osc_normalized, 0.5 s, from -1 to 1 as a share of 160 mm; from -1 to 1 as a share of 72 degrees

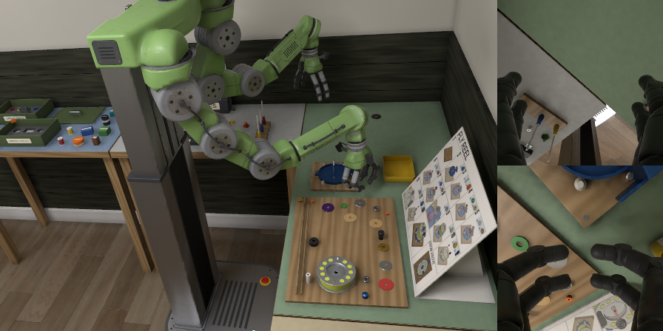R 536 66 49, 12 -3 -99, 61 79 4, 21, tips 18 -18 131, 18 19 131, -18 19 131, -18 -18 130. L 333 485 179, 0 0 -100, 70 -71 0, 126, tips 18 74 147, 18 -74 147, -18 -74 147, -18 74 147. Base. Camera 538 -1178 1041, -24 78 -58, 97 21 -12

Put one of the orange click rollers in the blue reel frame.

[0.231, -0.197, -0.001, -0.021, -0.020, 0.274, 0.66, 0.000, 0.000, 0.000, 0.000, 0.000, 0.000, 0.000, 0.000, 0.000, 0.000, 0.000, 0.000, 0.000, 0.000, 0.000, 0.000, 0.000, 0.000, -1.00, 0.000, 0.000, 0.000, 0.000, 0.000, 0.000, 0.000, 0.000, 0.000, 0.000, 0.000, 0.000, 0.000, 0.000, 0.000]
